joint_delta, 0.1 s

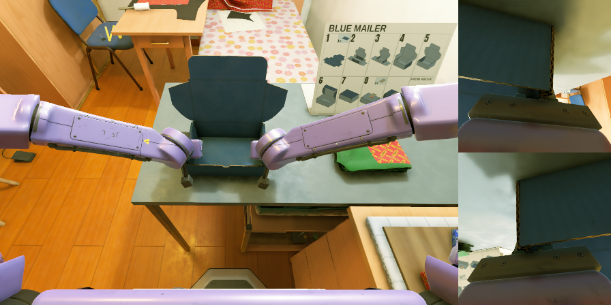R joints 121 26 44 120 -105 -63 125, 509 -109 26, 57 -2 -82, 3 100 0, 14. L joints 119 34 46 122 -110 -62 119, 515 119 31, 59 -3 -80, 3 100 -2, 16. Torso joints 707. Base. Head 0 55. Camera 117 -2 572, 58 0 -82, 0 -100 0

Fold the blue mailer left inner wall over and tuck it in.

R490493496496476493524496 L483492491485488504498494 T498 B500500500
